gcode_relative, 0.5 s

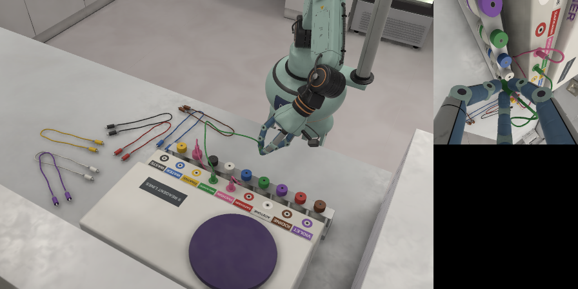R 557 93 188, 39 -42 -82, 57 -59 57, 11, tips 0 -15 146, 12 5 149, -12 4 149. Base. Camera 1360 392 1027, -62 -35 -70, -50 86 1

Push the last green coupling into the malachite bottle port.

G91 G1 X30.8 Y30.5 Z-32.4 A-3.4 B-9.5 C7.5 S0.3
